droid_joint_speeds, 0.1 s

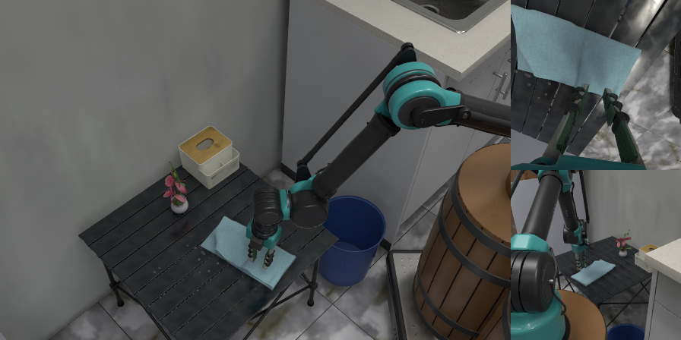R joints -95 69 150 -1 86 -57, 157 688 500, 1 6 -100, -48 -88 -6, 30. Camera -718 691 1897, 65 1 -76, 1 -100 0

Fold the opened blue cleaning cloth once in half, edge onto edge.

[0.23, 0.11, -0.24, -0.01, -0.26, -0.24, 0.74]
